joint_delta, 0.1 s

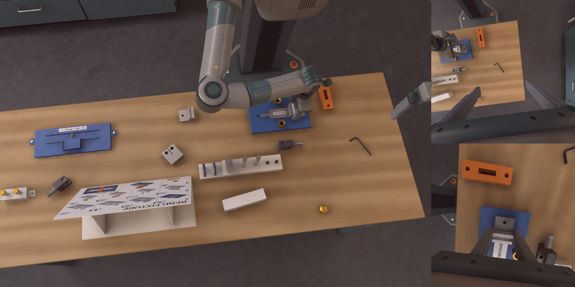R joints 84 20 -95 120 -99 87 11, 455 -20 37, 0 0 -100, 100 0 0, 50. L joints 118 36 -94 81 -70 105 -133, 644 250 376, 0 0 -100, 0 100 0, 128. Torso joints 677. Base. Camera 1017 -410 1413, -32 4 -95, 12 99 0

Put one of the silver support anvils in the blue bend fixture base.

R501500498500503503500490 B500500500
